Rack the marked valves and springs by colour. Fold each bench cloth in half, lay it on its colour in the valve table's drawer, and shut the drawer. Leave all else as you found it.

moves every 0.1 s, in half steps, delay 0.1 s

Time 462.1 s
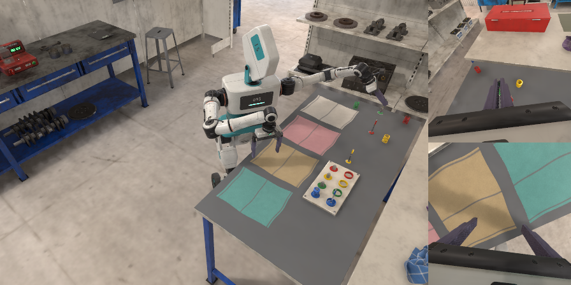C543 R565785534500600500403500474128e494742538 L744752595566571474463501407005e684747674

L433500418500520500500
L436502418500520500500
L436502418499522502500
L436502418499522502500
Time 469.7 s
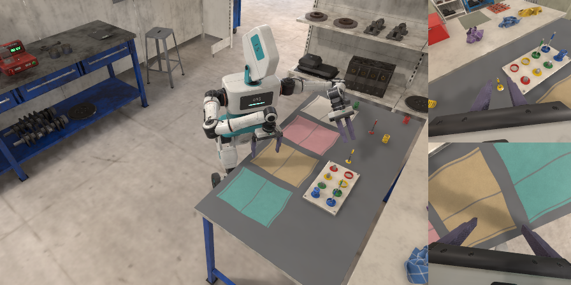C543 R565785534500600500403500474128e494742538 L678769538529571436409500459041e689749644

L499518502
hold
hold
L500500500500500500497
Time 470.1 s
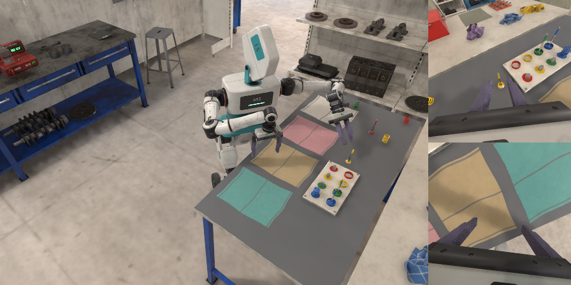C543 R565785534500600500403500474128e494742538 L678773539530571436409500458042e689750647

hold
hold
L505508491
L510518482500500500495
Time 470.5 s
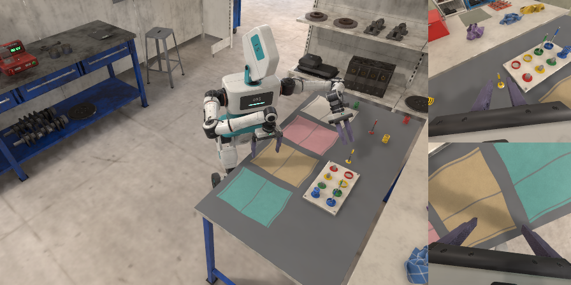C543 R565785534500600500403500474128e494742538 L679774538530571436409500458039e689750646

L512528476
L513532475500500500494
L513532472
L514530470
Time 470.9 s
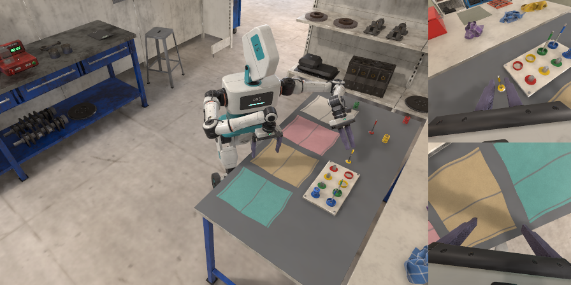C543 R565785534500600500403500474128e494742538 L681781533530571436409500458028e689752643

L513526475
L508522481
L503512490
L503502497
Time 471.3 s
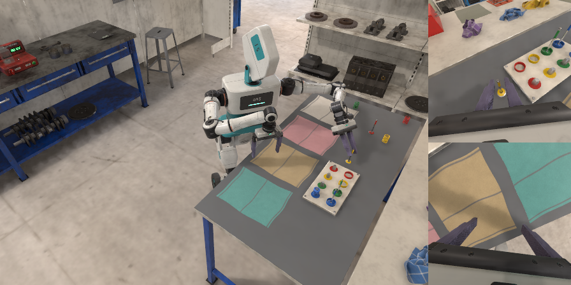C543 R565785534500600500403500474128e494742538 L683785528530571436409500458028e689753641

hold
hold
L500500500500500500492
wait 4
L500500500500500500492
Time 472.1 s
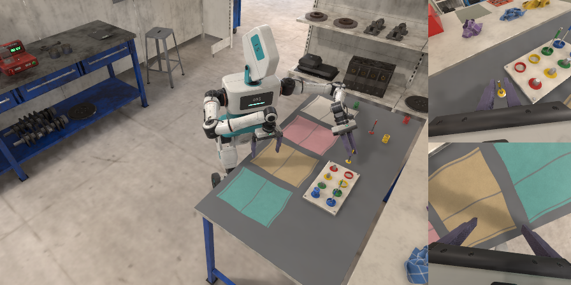C543 R565785534500600500403500474128e494742538 L684785528530571436409500458020e689753641

hold
L500500500500500500495
hold
L500500500500500500497
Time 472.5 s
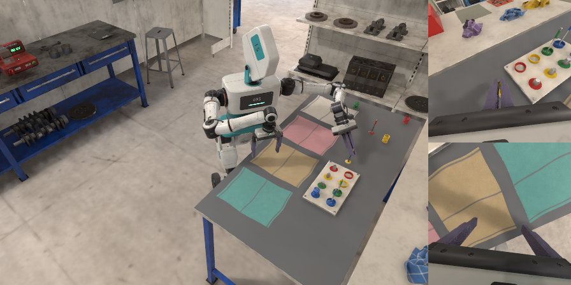C543 R565785534500600500403500474128e494742538 L684785528530571436409500458006e689753641

hold
hold
hold
hold
L500486500
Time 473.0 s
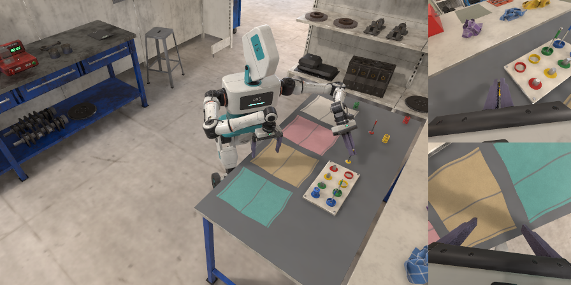C543 R565785534500600500403500474128e494742538 L684785528530571436409500458006e689753641

L499472502
L497458500e501486493
L497450497
L494446485500502500500
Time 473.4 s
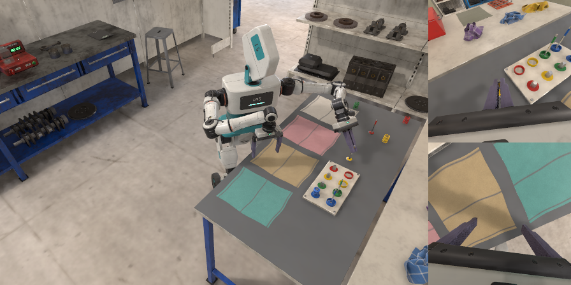C543 R565785534500600500403500474128e494742538 L683777528530571436409500458006e689751639

L486450467500504500500
L472468443500506500500
L462486424498508499500
L455498416498508499500
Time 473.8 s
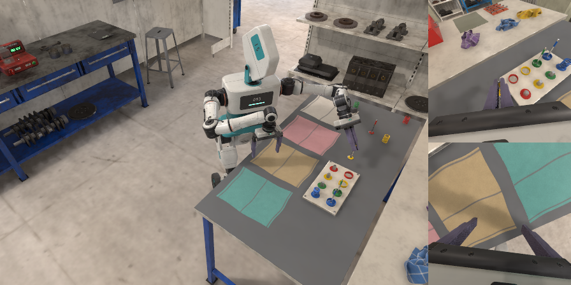C543 R565785534500600500403500474128e494742538 L678770517527571435407500462006e686751625

L451498415498508499500e471496419
L453498416498508499500e469490425
L457500417498508499500
L460506423499508502500
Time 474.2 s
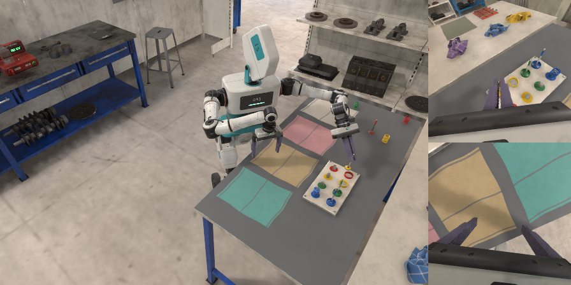C543 R565785534500600500403500474128e494742538 L667770498523571434405501468006e679749607

L464512431499506502500
L473520454498504499500
L482526475
L490526487
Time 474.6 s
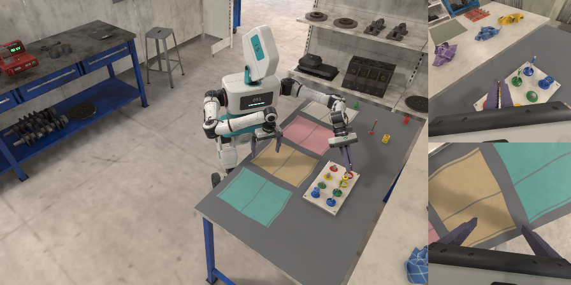C543 R565785534500600500403500474128e494742538 L662773488521571433404501471006e674750599

L492524491
L495514496
hold
hold
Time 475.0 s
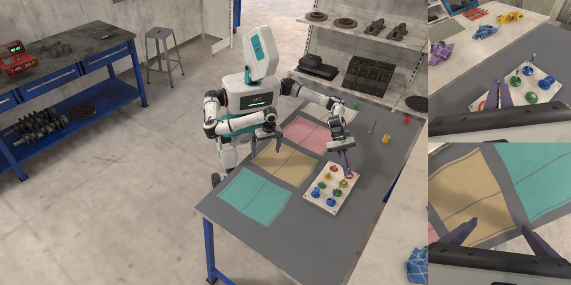C543 R565785534500600500403500474128e494742538 L660777486521571433404501471006e673752598

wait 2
L504504501
L507510501
L507514501
L504516501
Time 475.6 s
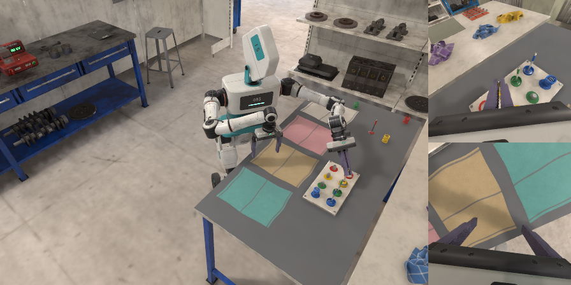C543 R565785534500600500403500474128e494742538 L661778486521571433404501471006e673753599

L500516500
L500514500
L500508500
hold
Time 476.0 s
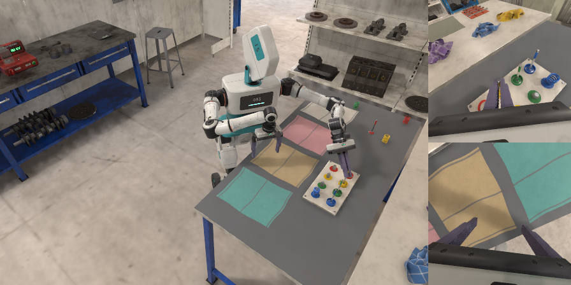C543 R565785534500600500403500474128e494742538 L661781486521571433404501471006e674755599

hold
L500500500500500500530
hold
hold
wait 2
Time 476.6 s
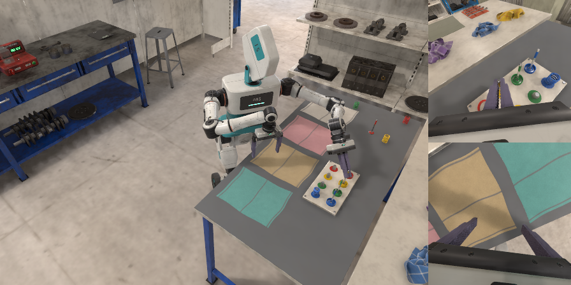C543 R565785534500600500403500474128e494742538 L661782486521571432404500471006e674755599

hold
hold
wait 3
L498488506
L497474510
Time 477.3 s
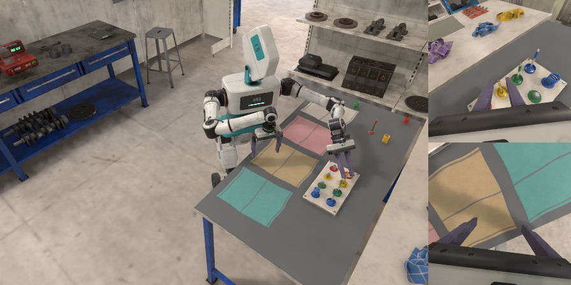C543 R565785534500600500403500474128e494742538 L661781486521571433404501471036e674754599

L497460513
L497452519
L503450531500498500500
L514454543500496500500
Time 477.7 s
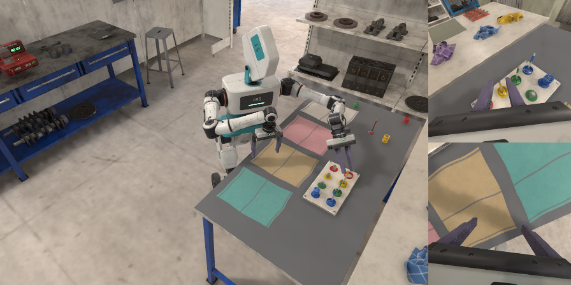C543 R565785534500600500403500474128e494742538 L660774489521571432404501471036e674752600

L532472558500490500500e526486540
L546492572502484501500e534492557
L554500579502484501500e536498563
L557500581500484500500e533500569
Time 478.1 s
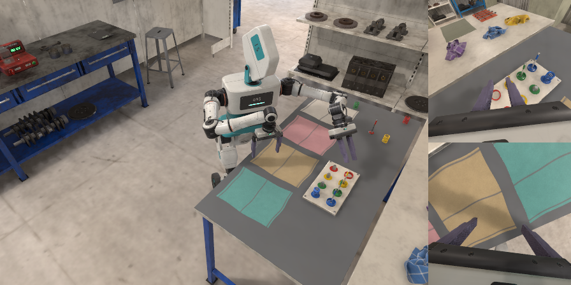C543 R565785534500600500403500474128e494742538 L668767504527571434407500463036e682749613

L557500581500482500500
L557500581502482501500
L557500581503484500500
L559500583503482500500
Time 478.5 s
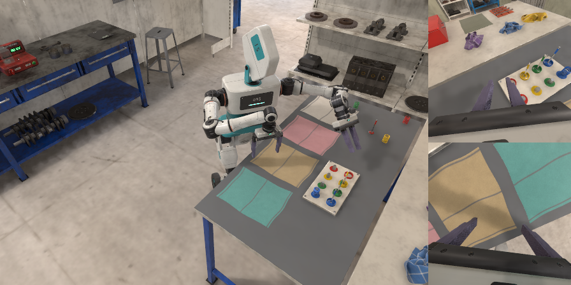C543 R565785534500600500403500474128e494742538 L681767522535570438413500451036e687749629

L560498581502482501500
L560498581500482500500
L559500583500482500500
L556500583502484501500
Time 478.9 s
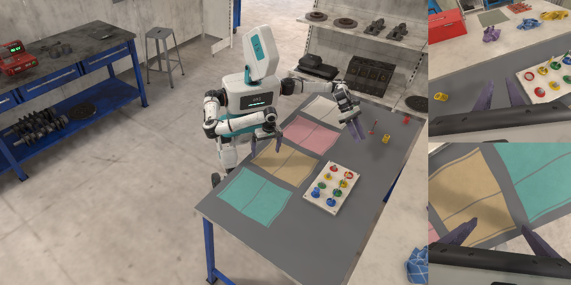C543 R565785534500600500403500474128e494742538 L694767540543570443420500440036e689748646

L554498582502484501500
L554500582501482498500
L556500583501482498500
L556500583502482501500
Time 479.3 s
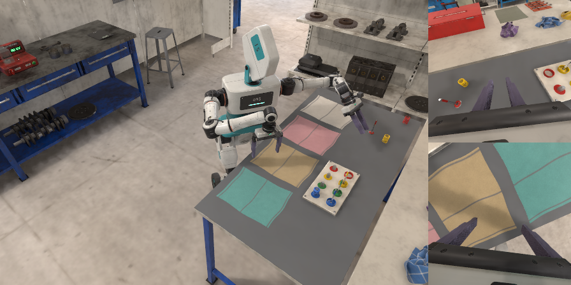C543 R565785534500600500403500474128e494742538 L705766556549570449428500431036e688747659

L556500583502482501500
L556500583500484500500e478498565
L556500583500484500500e473500564
L555500584500482500500e471496559
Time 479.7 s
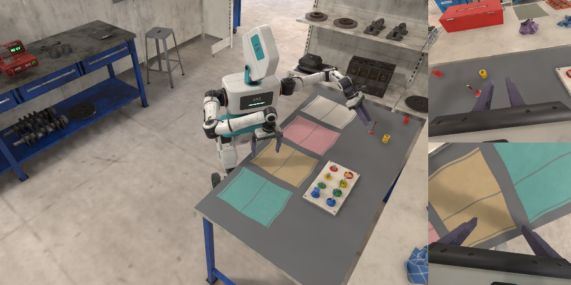C543 R565785534500600500403500474128e494742538 L717766575555571456437500422036e684746675

L551502579501482498500e473498551
L547504568500486500500
L534516547502490501500
L518528528
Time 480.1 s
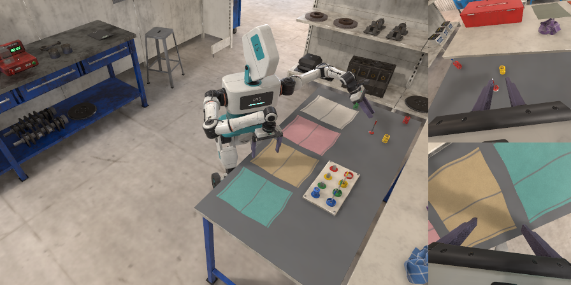C543 R565785534500600500403500474128e494742538 L729767592560571462447500415036e677745687

L507530511
L500526503500498500500
L497516500
hold
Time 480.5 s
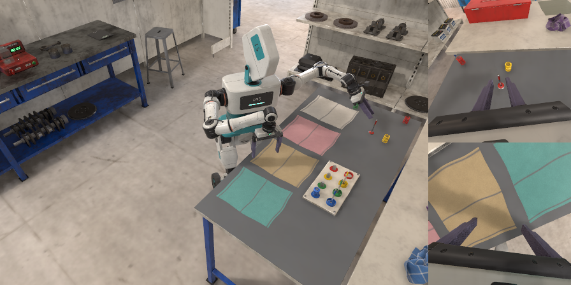C543 R565785534500600500403500474128e494742538 L731773595561571465449500414036e675745691

hold
hold
L508508494
L516518490500500500496
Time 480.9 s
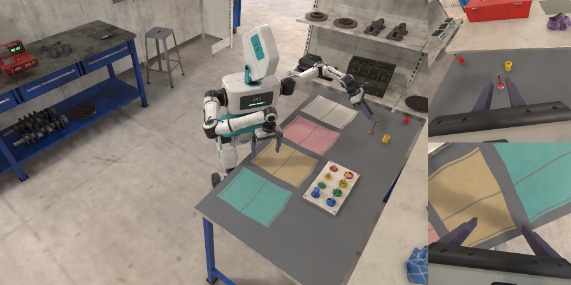C543 R565785534500600500403500474128e494742538 L731774595561571465449500414036e675745690

L521528487
L526530485
L527532486498500499506
L527530486498500499490
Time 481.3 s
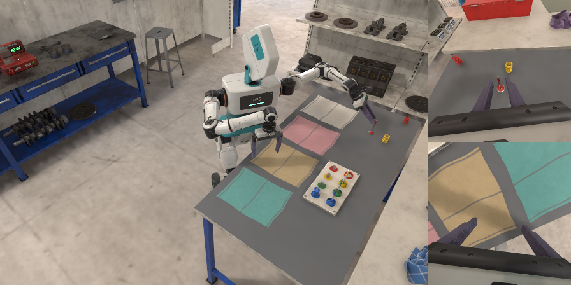C543 R565785534500600500403500474128e494742538 L737781592561571465450500414036e677745688

L523526488
L516522490
L509510495
hold
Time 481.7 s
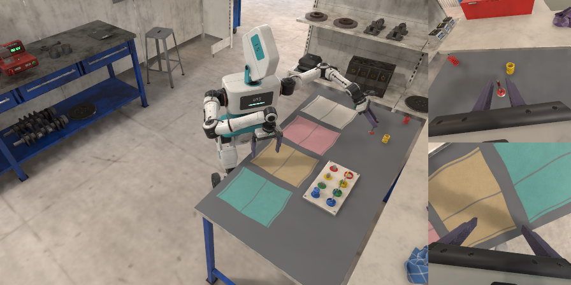C543 R565785534500600500403500474128e494742538 L741785590561571464449500414027e678745686

hold
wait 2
L500500500500500500492
hold
L500500500500500500492
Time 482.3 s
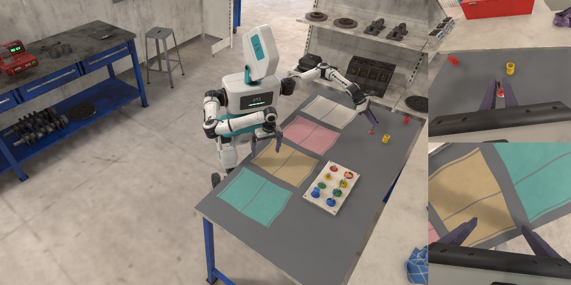C543 R565785534500600500403500474128e494742538 L741785590561571464449500414018e678745686

hold
L500500500500500500496
hold
hold
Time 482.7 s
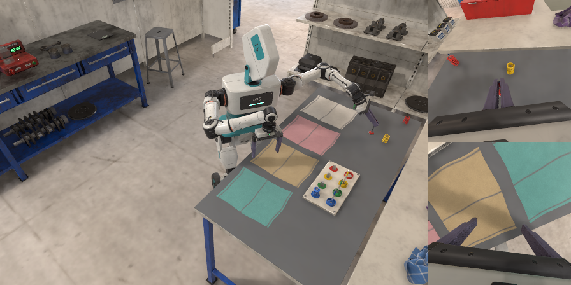C543 R565785534500600500403500474128e494742538 L741785590561571464450500414006e678745686

hold
L500500500500500500497
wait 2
L500486500
L500472500
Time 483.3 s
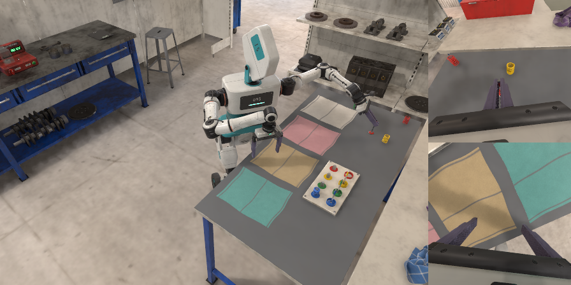C543 R565785534500600500403500474128e494742538 L741785590561571464450500414005e678745686

L502458501
L498450499
L486448483500504500500
L471452463500508500500
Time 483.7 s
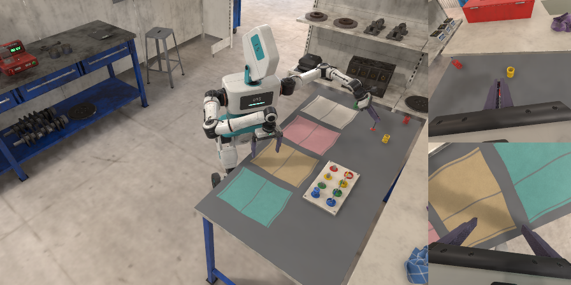C543 R565785534500600500403500474128e494742538 L740775589561571464449500414005e679745684

L458468441500512500500
L446486427500514500500
L440496419501516498500
L438498415500518500500
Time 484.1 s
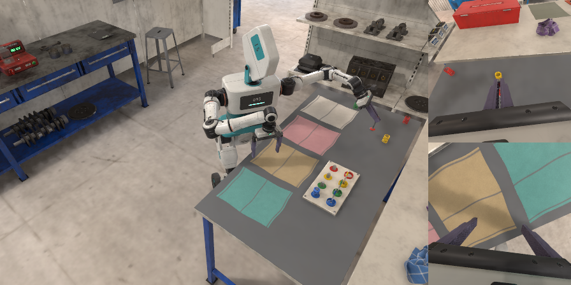C543 R565785534500600500403500474128e494742538 L730769576557571459441500419005e684746673

L438500418500518500500
L440498419498518499500
L437498419498518499500
L437498419499518502500
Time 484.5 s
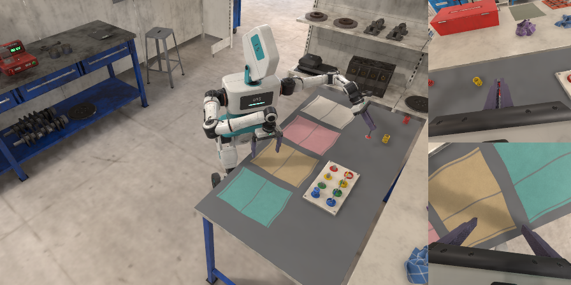C543 R565785534500600500403500474128e494742538 L716769558552571451431501428005e688747659

L440498419499518502500
Re500502500 L442496420500518500500e505502429
L440496422500518500500e499500426
L439496420498518499500e498502428
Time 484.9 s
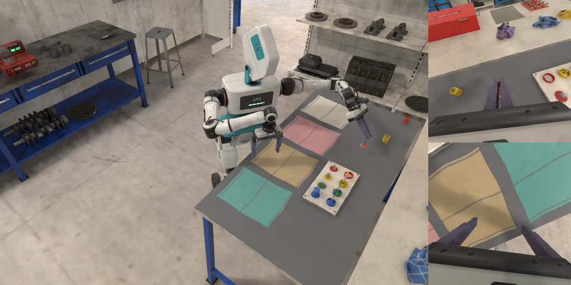C543 R565785534500600500403500474128e495742538 L703768540544571445422501438005e689748643

L439498420498518499500e495502428
L437500419500516500500e490500424
L437500419499516502500e486500426
L439496420497518500500e484500429
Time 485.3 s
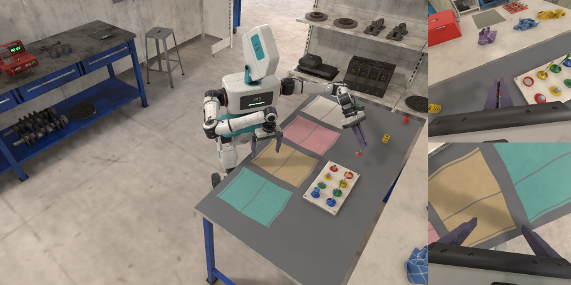C543 R565785534500600500403500474128e495742538 L689768522537571440414501448005e687749626

L440498422498518499500e481500432
L444504427498516499500e478500435
L454512443500512500500e482502453
L468520463499508502500
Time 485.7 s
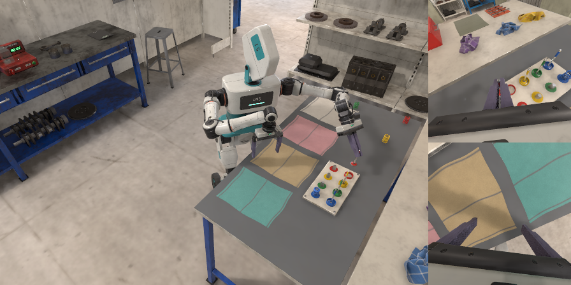C543 R565785534500600500403500474128e495742538 L678769507530571436409501458005e683749615

L484524479
L492524488
L495522493
L495518496
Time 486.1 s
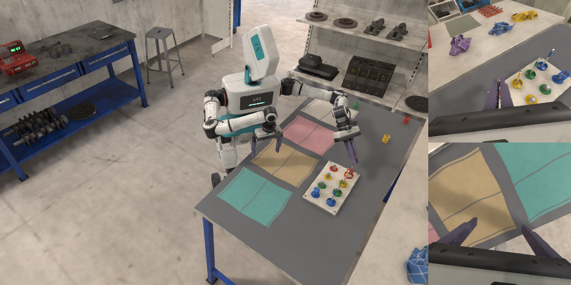C543 R565785534500600500403500474128e495742538 L673774501527571435408500462005e681751611

L498510499
hold
hold
L502504501
